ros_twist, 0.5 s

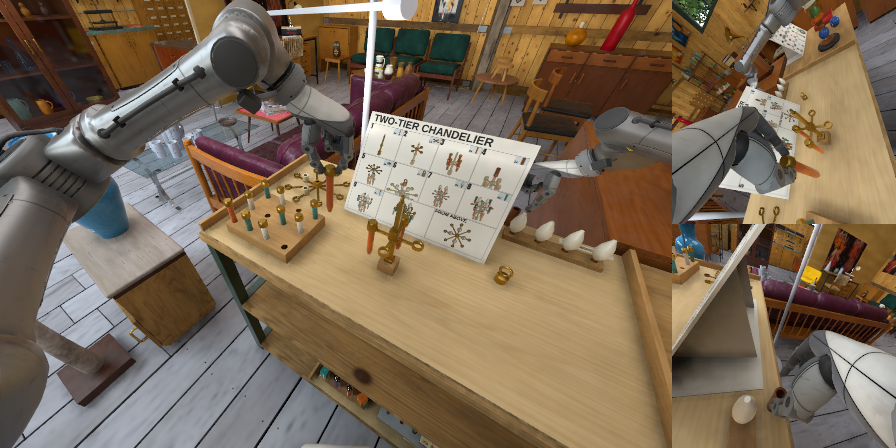R 728 -486 897, -13 23 -96, 87 50 0, 23, tips 14 23 134, 17 78 136, 6 47 80, -11 43 71. L 576 32 1079, 14 1 -99, -9 100 0, 9, tips 16 -33 134, 17 -66 135, 7 -49 68, -11 -46 60. Base. Camera 139 2 1332, 74 3 -68, 4 -100 0

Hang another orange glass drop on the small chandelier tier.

right_twist: {linear: {x: 0.000, y: -0.001, z: 0.000}, angular: {x: 0.00, y: 0.00, z: 0.00}}
right_gripper: {position: 0.023}
right_thumb: {thumb_x: 0.000, thumb_y: 0.000, thumb_z: 0.000}
right_index: {index_x: 0.000, index_y: 0.000, index_z: 0.000}
right_middle: {middle_x: 0.000, middle_y: 0.000, middle_z: 0.000}
right_ring: {ring_x: 0.000, ring_y: 0.000, ring_z: 0.000}
left_twist: {linear: {x: -0.121, y: -0.194, z: -0.017}, angular: {x: 0.01, y: -0.01, z: -0.13}}
left_gripper: {position: 0.000}
left_thumb: {thumb_x: 0.000, thumb_y: 0.000, thumb_z: 0.000}
left_index: {index_x: 0.000, index_y: 0.000, index_z: 0.000}
left_middle: {middle_x: 0.000, middle_y: 0.000, middle_z: 0.000}
left_ring: {ring_x: 0.000, ring_y: 0.000, ring_z: 0.000}
cmd_vel: {linear: {x: 0.000, y: 0.000}, angular: {z: 0.000}}
